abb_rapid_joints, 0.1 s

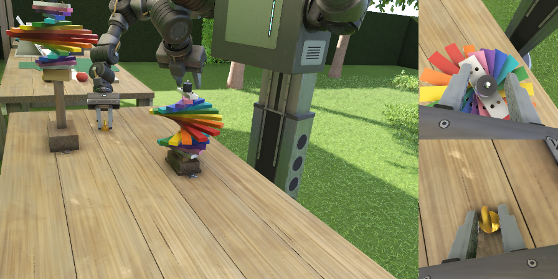R joints 77 66 -124 101 -12 12 -126, 459 -339 19, 26 62 -74, 92 -39 0, 25. L joints 114 14 -129 105 -23 49 -134, 395 36 247, -57 -36 -74, -53 85 0, 42. Torso joints 775. Base. Camera 952 721 427, -64 -68 -36, -74 66 9
T_ROB_R: MoveAbsJ [76.7,65.9,-123.7,101.3,-11.8,12.0,-126.0], vmax, fine, tool0;
T_ROB_R: g_MoveTo 25.1;
T_ROB_L: MoveAbsJ [114.0,14.2,-129.1,104.5,-23.1,49.0,-134.0], vmax, fine, tool0;
T_ROB_L: g_MoveTo 42.4;
Set_torso [774.8];
Set_base [0.0,0.0,0.0];

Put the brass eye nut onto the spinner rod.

T_ROB_R: MoveAbsJ [77.4,66.4,-123.6,102.0,-12.4,11.8,-125.9], vmax, fine, tool0;
T_ROB_R: g_MoveTo 0.3;
T_ROB_L: MoveAbsJ [114.4,14.5,-128.8,104.9,-23.1,49.2,-133.7], vmax, fine, tool0;
